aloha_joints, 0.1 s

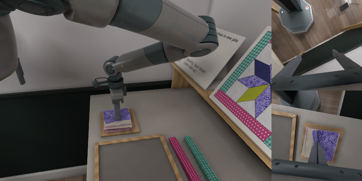R joints 62 49 -107 115 -125 67 -34, 429 -254 53, -2 -1 -100, 93 36 -2, 2. L joints 25 43 -34 127 55 -114 54, 443 277 193, 0 0 -100, 0 100 0, 128. Torso joints 861. Base. Camera -222 -438 598, 85 13 -51, 15 -99 1
[0.441, 0.745, -0.596, 2.225, 0.959, -1.994, 0.947, 1.00, 1.087, 0.848, -1.864, 2.014, -2.178, 1.167, -0.597, 0.02, 0.861, 0.000, 0.000, 0.000]

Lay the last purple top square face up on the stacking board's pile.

[0.441, 0.745, -0.596, 2.225, 0.959, -1.994, 0.947, 1.00, 1.078, 0.857, -1.864, 2.030, -2.218, 1.161, -0.576, 0.13, 0.861, 0.000, 0.000, 0.000]
